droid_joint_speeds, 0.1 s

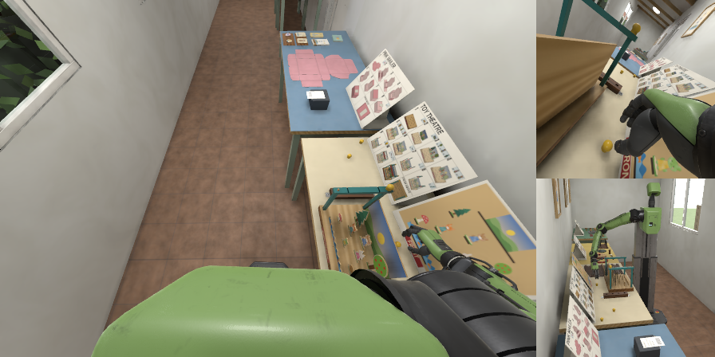R joints -44 63 75 17 61, 278 -541 884, 18 1 -98, 98 5 18, 34, tips 15 23 125, 24 71 126, 6 71 125, -10 40 66. Torso joints 867. Base. Camera 117 2 1606, 51 2 -86, 3 -100 0

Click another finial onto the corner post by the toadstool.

[-0.02, 0.04, 0.02, 0.00, 0.03, 0.65, 0.000, 0.000, 0.000, 0.000, 0.000, 0.000, 0.000, 0.000, 0.000, 0.000, 0.000, 0.000, -0.071, 0.000, 0.000, 0.00]
